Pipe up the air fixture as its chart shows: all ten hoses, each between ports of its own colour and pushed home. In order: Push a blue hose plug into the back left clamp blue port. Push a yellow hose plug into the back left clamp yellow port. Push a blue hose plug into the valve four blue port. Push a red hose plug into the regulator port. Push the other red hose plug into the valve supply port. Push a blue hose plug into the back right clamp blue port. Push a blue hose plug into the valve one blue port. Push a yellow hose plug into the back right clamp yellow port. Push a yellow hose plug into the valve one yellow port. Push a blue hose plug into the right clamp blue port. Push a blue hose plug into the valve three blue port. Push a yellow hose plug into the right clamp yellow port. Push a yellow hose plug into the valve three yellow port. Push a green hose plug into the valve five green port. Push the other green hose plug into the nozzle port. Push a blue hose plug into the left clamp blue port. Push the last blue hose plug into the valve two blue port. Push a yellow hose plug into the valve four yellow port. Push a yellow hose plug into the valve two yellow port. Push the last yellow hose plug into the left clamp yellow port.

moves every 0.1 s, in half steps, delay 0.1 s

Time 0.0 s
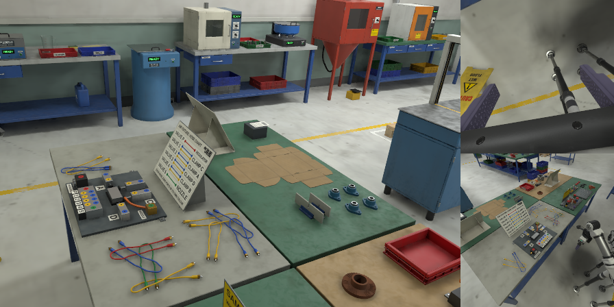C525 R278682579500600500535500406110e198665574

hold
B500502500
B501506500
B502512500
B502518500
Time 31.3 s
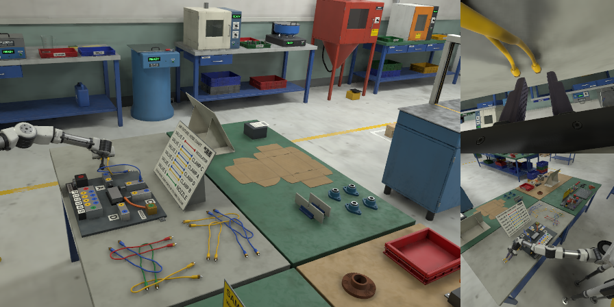C525 R338744736469561572408500460028e285677646

R494510518500498500504
R494512518500498500514
R494516518
R496518517
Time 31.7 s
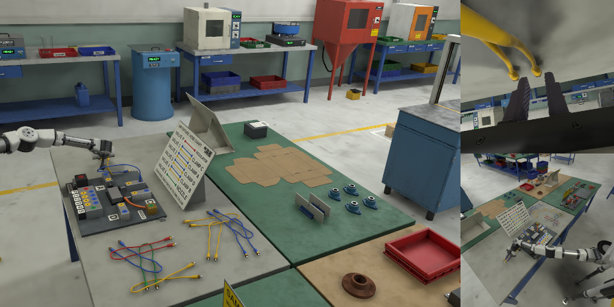C525 R337746740468562572409500459022e288682644

R495518515500500500500
R494514511500500500486
R497510508
hold
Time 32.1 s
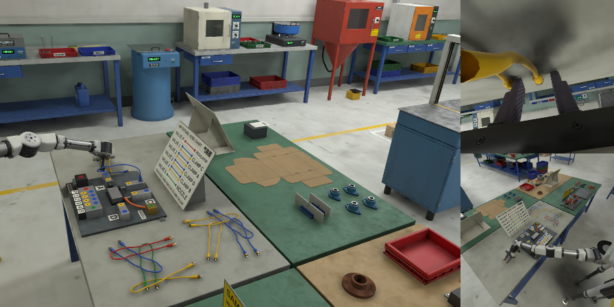C525 R336749742468562572409500459036e290686642

R499502503
R498502501500500500468
hold
hold
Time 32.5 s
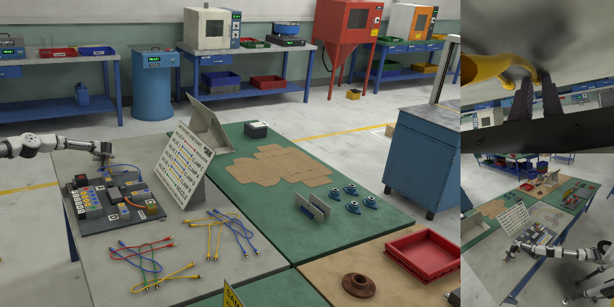C525 R336749742468561572409500459013e290686642

hold
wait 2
R500476500
R501448497
R502416490501498497500
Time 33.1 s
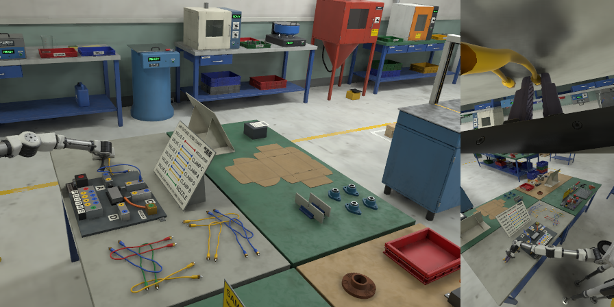C525 R336745742468561572409500459013e288682644

R509404479501496493500
R517408469504490483500
R528426463506486474500e480436508
R530446462507482469500e488450503
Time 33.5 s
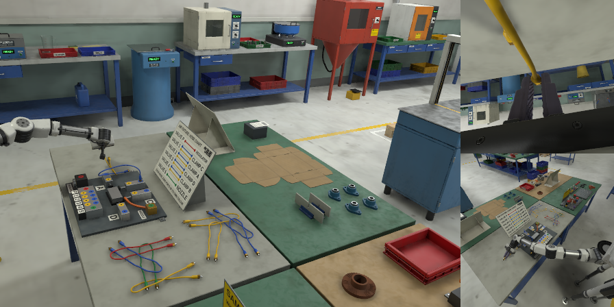C525 R339727736470563572412511454013e282668647

R530458462508480466500
R528468463508480466500
R527474465508480466500
R527478467506480467500
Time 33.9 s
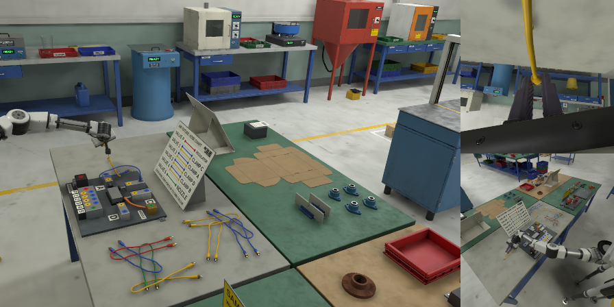C525 R345719728476565572426536443013e280661648

R527480467503480466500
R527482465503480466500
R527482465506480467500
R529486464504480468500e498486496
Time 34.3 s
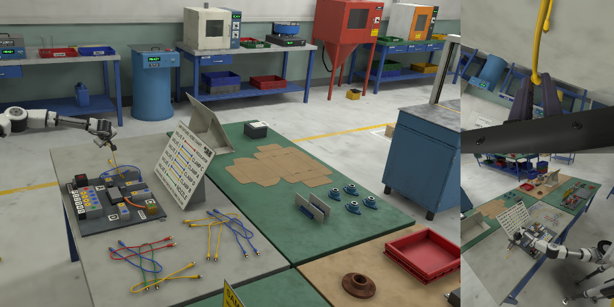C525 R350716722481567572443552436013e279659648

R529488464503480466500
R528490463501480467500
R527490461501480467500
R530492462501478467500
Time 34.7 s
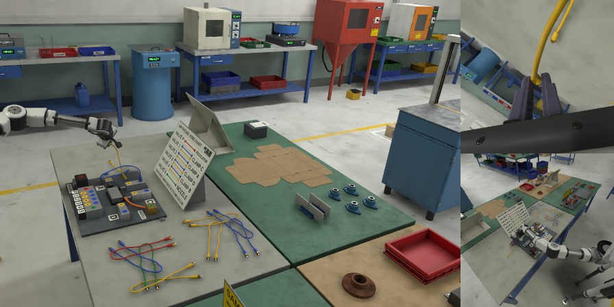C525 R357713714488570571469565430013e278657648

R529494464501478467500
R529494464500478470500
R527492465500480468500e504494498
R529494464500480468500
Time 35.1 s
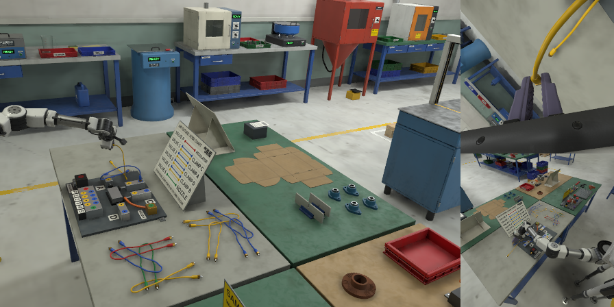C525 R363712707493571570496569428013e279657647

R527494465500480468500
R527498465498478468500
R527498465497478467500
R527498465497478467500
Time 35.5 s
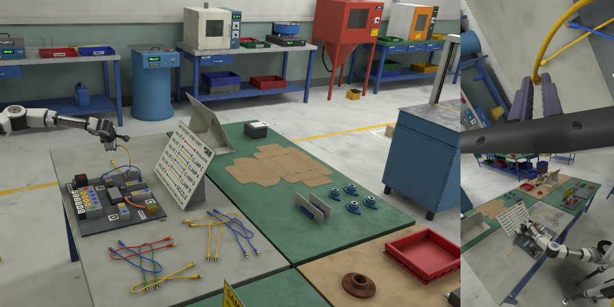C525 R368711700498573568519567429013e280658647

R524496464497478467500
R526498463496478469500e506502498
R526498463494478470500
R529498460493478468500
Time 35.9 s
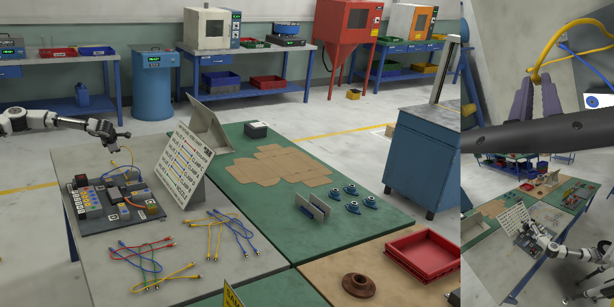C525 R373710693504574567544558432013e281659647

R528498458493478468500
R528498458494478470500
R527498456492478471500
R528498454491476469500e513506495
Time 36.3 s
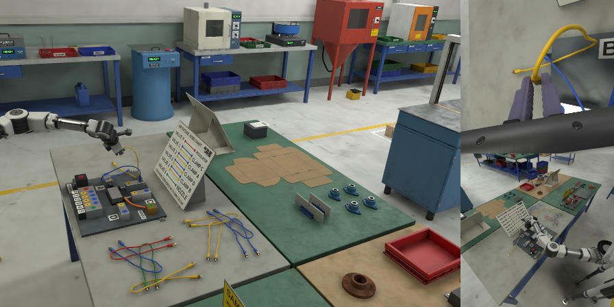C525 R379710683511576564568541440013e282661647

R528500454491476469500e515506494
R529502451490476470500e517510493
R530506447490476472500e516516491
R529508445489476472500e516518491
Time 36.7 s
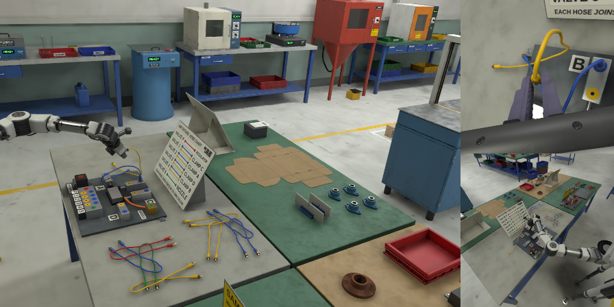C525 R384710675516577562583524450013e285663645

R528512443489476472500e516520491
R527518441489476472500e516522491
R525534444489478474500
R517562463493486483500
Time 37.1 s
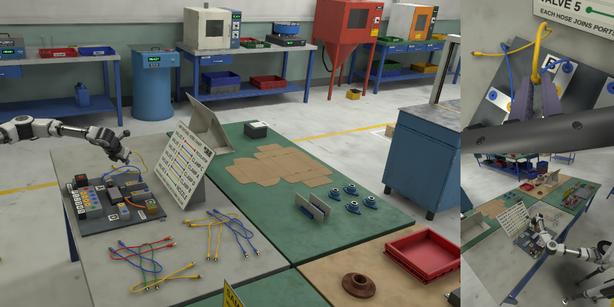C525 R390714663521578559593503463013e289668643

R506588482497494493500
R498586496e500542500
R500560500e504524498
R501528502
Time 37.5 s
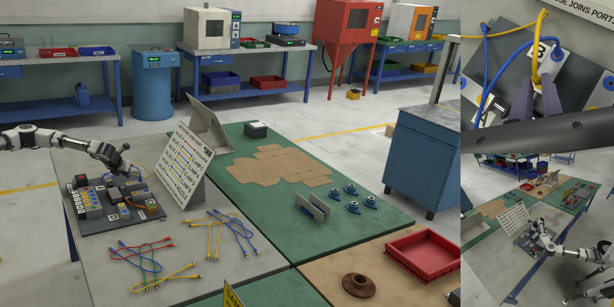C525 R391729661521578558594500466013e290676643

R500512500
hold
hold
hold
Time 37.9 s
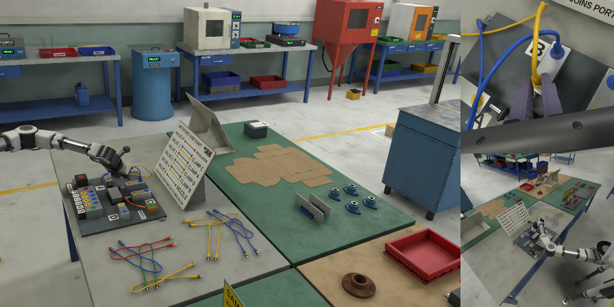C525 R391731661522578558594500466013e290677643

R501506502e501496497
R501510502
R500512500
R500514500
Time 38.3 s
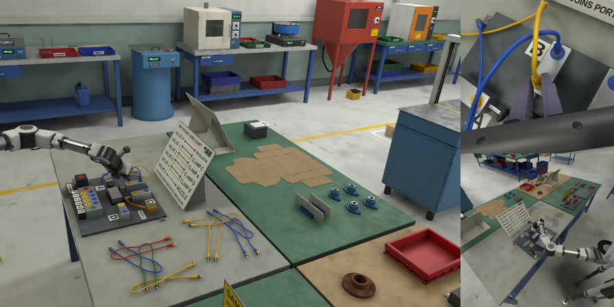C525 R391733661522578558594500466013e290677643

R503510501
R503510501
R503512501
R503514501
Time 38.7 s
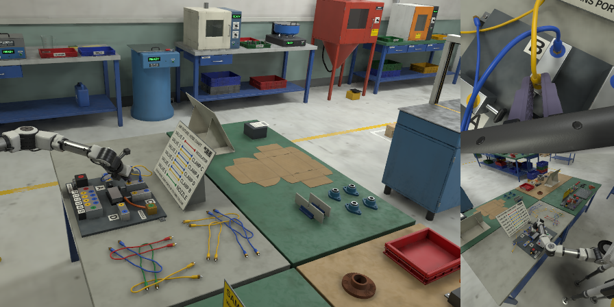C525 R391734661521578559594500466013e290678642

R503516501
R503520501
R503522501
R502524499
